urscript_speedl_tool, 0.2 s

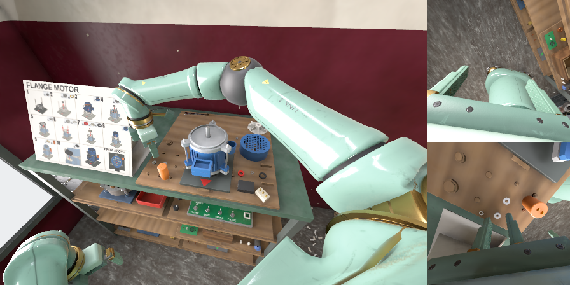R -212 394 383, 2 100 -1, 53 -2 -85, 27. L -333 575 69, 0 100 0, 83 0 56, 110. Base. Head -34 43. Camera 1323, 0 68 74, 100 0 0

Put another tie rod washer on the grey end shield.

speedl(in_tool([-0.046, -0.014, 0.046, -0.01, -0.05, 0.18]), a=5) # right
rq_move(192) # right
speedl(in_tool([0.000, 0.000, 0.000, 0.00, 0.00, 0.00]), a=5) # left
rq_move(0) # left
set_base([0.000, 0.000, 0.00])
set_head([0.00, 0.00])
